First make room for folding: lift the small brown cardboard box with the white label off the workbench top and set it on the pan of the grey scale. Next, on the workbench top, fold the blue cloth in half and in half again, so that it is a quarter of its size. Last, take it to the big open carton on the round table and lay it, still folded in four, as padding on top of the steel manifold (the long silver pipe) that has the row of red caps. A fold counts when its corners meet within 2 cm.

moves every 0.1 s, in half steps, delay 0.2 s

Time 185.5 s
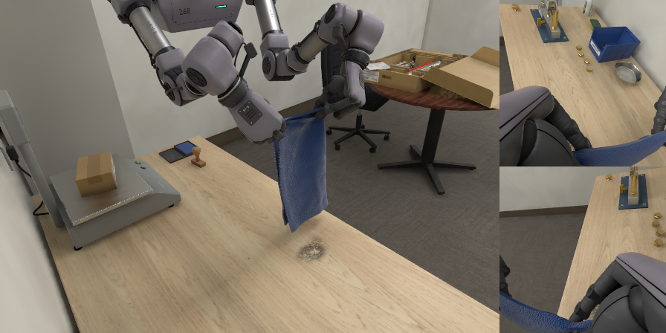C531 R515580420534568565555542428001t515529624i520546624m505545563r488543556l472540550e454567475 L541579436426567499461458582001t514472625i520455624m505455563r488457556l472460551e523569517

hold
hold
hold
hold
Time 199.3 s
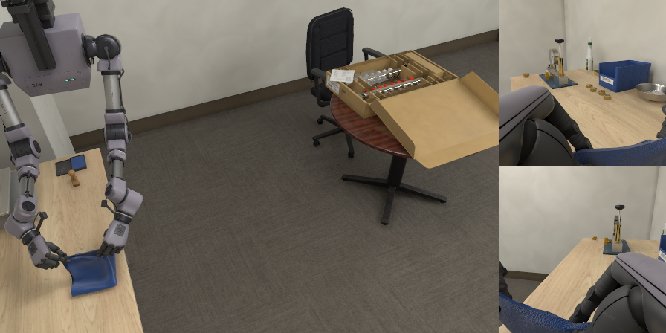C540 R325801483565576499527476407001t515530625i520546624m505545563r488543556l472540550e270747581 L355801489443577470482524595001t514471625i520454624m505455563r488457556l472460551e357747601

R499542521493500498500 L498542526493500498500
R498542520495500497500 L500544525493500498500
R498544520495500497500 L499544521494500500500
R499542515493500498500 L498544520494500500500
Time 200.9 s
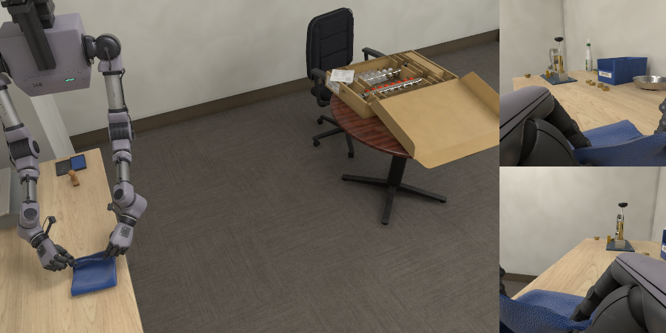C540 R325812489566575496527471408001t515530625i520546624m505545563r488543556l472540550e268748583 L355812497444576466482529594001t514471625i520454624m505455563r488457556l472460551e359749606

R512454454509500503500 L510454455509500501500
R512458452509500503500 L512458454509500501500
R512460448509500501500 L512462452509500503500
R512466448507500502500 L513468449509500503500
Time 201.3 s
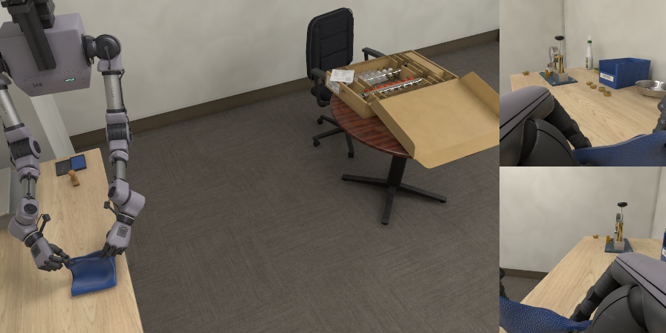C540 R327802481565576501528478406001t515530625i520546624m505545563r488543556l472540550e271745578 L356802489443577472482522596001t514471625i520454624m505455563r488457556l472460551e359746600

R513474443507500502500 L514474447509500501500
R515480444505500503500 L516480446
R515486449505500503500 L513486451504500501500
R512492460 L512492460
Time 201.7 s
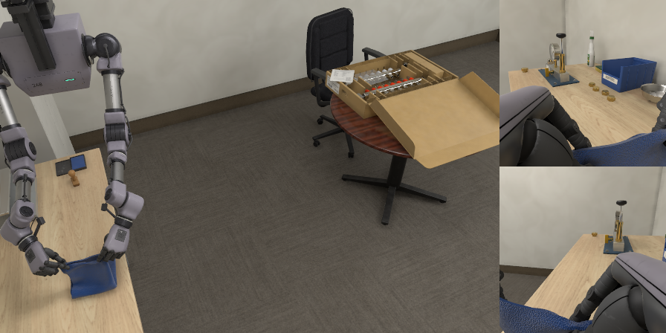C540 R330795471564577506528484405001t515530625i520546624m505545563r488543556l472540550e274738565 L359796479441577477482515597001t514471625i520454624m505455563r488457556l472460551e362739588

R512494465503500501500 L510494465
R506494475 L506494475502500499500
R501494485501502502500 L506496485
R497506505501500502500 L499502504
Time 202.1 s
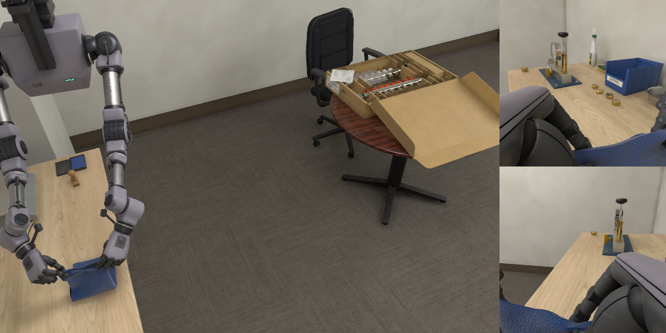C540 R332794462563577508528486405001t515530625i520546624m505545563r488543556l472540550e276724550 L361794470441578478482513597001t514471625i520455624m505455563r488457556l472460551e366727576

R495512525497500499500 L495510525497500499500
R490512535495500497500 L488512535493500498500
R488514546493500498500 L487514544493500498500
R487514549491500499500 L486516547491500499500
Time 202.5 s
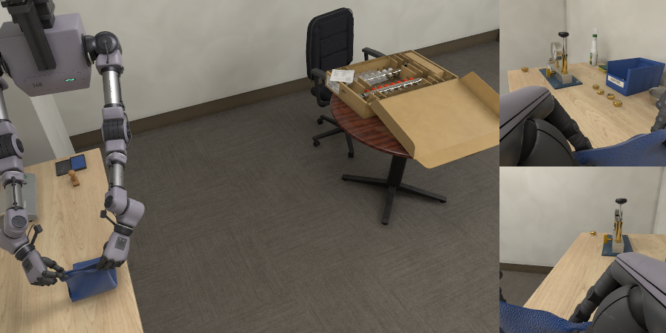C540 R332793461563577507528486405001t515530625i520546624m505545563r488543556l472540550e276723550 L361793470441578478482514597001t514471625i520455624m505455563r488457556l472460551e366727576

R487520555491500497500 L487520551491500499500
R488526552491500497500 L486526553491500499500
R489530550491500497500 L487528549491500497500
R488532546492500496500 L490532545491500497500
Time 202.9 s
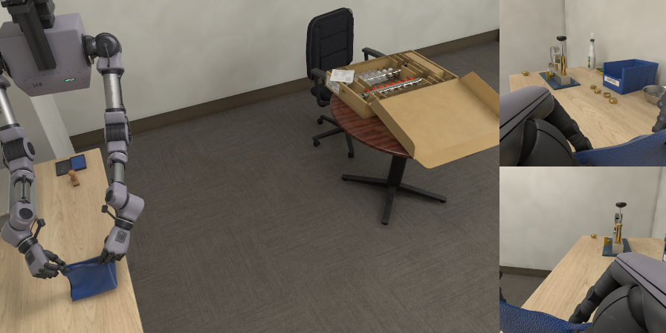C540 R329796471564577503528481406001t515530625i520546624m505545563r488543556l472540550e274738566 L359797479442577474482519597001t514471625i520454624m505455563r488457556l472460551e362740589

R489536544492500496500 L490536541491500499500
R490538539493500498500 L492540539494500500500
R492542539493500498500 L491542537494500500500
R491546537495500497500 L492544534493500498500
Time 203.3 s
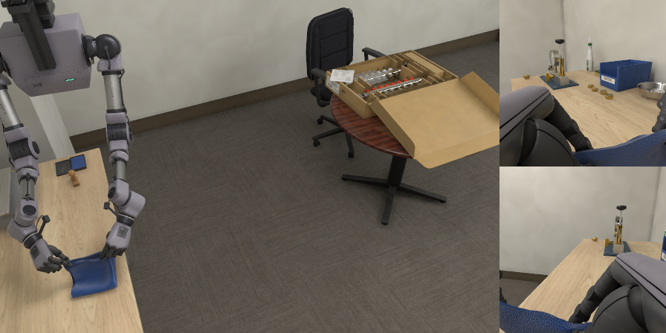C540 R327803480565576498527474407001t515530625i520546624m505545563r488543556l472540550e271745577 L357803489444577469483526595001t514471625i520454624m505455563r488457556l472460551e359746600

R490548535492500496500 L494546532493500498500
R492548532492500496500 L494548532493500498500
R494544525493500498500 L495542525493500498500
R497536516 L497532516
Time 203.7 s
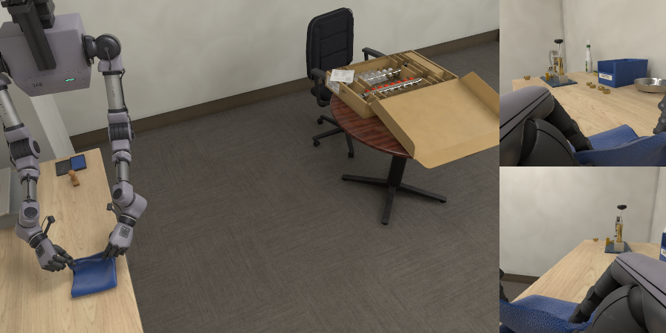C540 R326812488567574495527469409001t515530625i520546624m505545563r488543556l472540550e268748582 L355812496445576466483530594001t514471625i520454624m505455563r488457556l472460551e359749605

R498522507 L501518508
R499510503 L499506503
hold
hold
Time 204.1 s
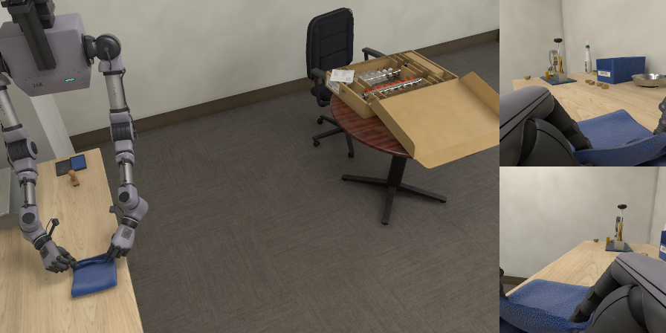C540 R325819491567574492526466410001t515530625i520546624m505545563r488543556l472540550e266748581 L354819499446575463483533593001t514470625i520454624m505455563r488457556l472460551e361749606

hold
R500496500t501513497i499491496r500500501l500500501 L500496500t501488497i499509496r500500501
R500494500t500504498i500504500m500499504r500499504l500499504 L500494500t501496499i500495501m500501504r500501504l500501503
R500494500t500494500i502521503m500498508r500500507 L500494500t501506499i502477503m500502508r500500507l500501504
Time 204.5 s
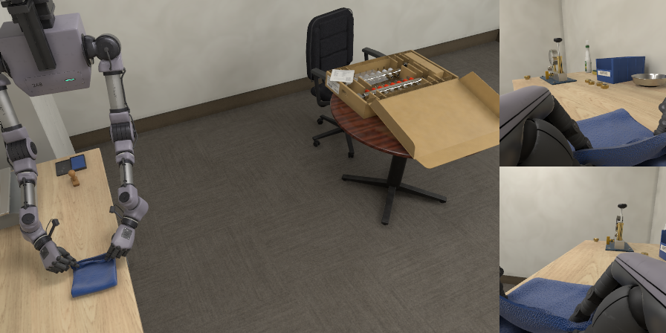C540 R324820492567574492526466410001t515530625i520546624m505545563r488543556l472540550e266748581 L354819500445575463483533593001t514470625i520454624m505455563r488457556l472460551e361749606

R501496502t500490500i502526502m500499507r500498509l501497506 L500496500t501511500i502478501m500500507r500502508l501503506
R502496499t501489500i503528500m500500506l500498506 Lt500512500i502476499m500500506r500502507l501502506
R502496499t500493500i501513498m500501505 L500498500t500507500i501488499m500499505
Ri500504499 L500498500t500502500i501495500
